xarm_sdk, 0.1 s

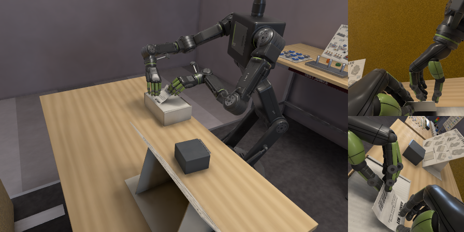R 554 58 125, 2 0 -100, -16 99 0, 14, tips 15 32 124, 21 61 125, 4 61 125, -12 62 122, -28 64 109. L 478 71 145, 77 -4 -64, -53 -60 -60, 0, tips 15 -39 124, 21 -52 125, 5 -49 124, -13 -47 121, -28 -49 109. Base. Camera 678 1245 729, -16 -83 -53, -99 17 3
right.set_servo_cartesian([554.1, 58.3, 125.3, -179.9, 0.9, -170.7])
right.set_gripper_position(121)
right.move_thumb(15.2, 32.3, 124.1)
right.move_index(20.8, 60.9, 125.5)
right.move_middle(4.5, 61.2, 124.7)
right.move_ring(-12.3, 61.9, 121.8)
right.move_little(-27.7, 64.1, 109.1)
left.set_servo_cartesian([477.9, 71.4, 145.2, -136.9, -29.0, -65.6])
left.set_gripper_position(0)
left.move_thumb(14.8, -39.4, 124.1)
left.move_index(20.5, -51.8, 125.1)
left.move_middle(4.6, -49.4, 124.3)
left.move_ring(-12.5, -46.7, 121.2)
left.move_little(-27.9, -48.9, 109.3)
base.move(0.0, 0.0, 0.0)

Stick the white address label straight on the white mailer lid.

right.set_servo_cartesian([546.7, 71.2, 111.0, -180.0, 1.0, -170.8])
right.move_thumb(15.3, 32.1, 124.2)
right.move_index(20.8, 61.1, 125.5)
right.move_middle(4.5, 61.4, 124.8)
right.move_ring(-12.3, 62.4, 121.9)
right.move_little(-27.7, 64.0, 109.0)
left.set_servo_cartesian([478.2, 71.5, 145.1, -136.9, -29.0, -65.6])
left.move_thumb(15.4, -41.3, 123.3)
left.move_index(21.2, -50.3, 124.5)
left.move_middle(4.6, -49.1, 124.1)
left.move_ring(-12.1, -47.3, 121.2)
left.move_little(-27.8, -49.8, 109.3)
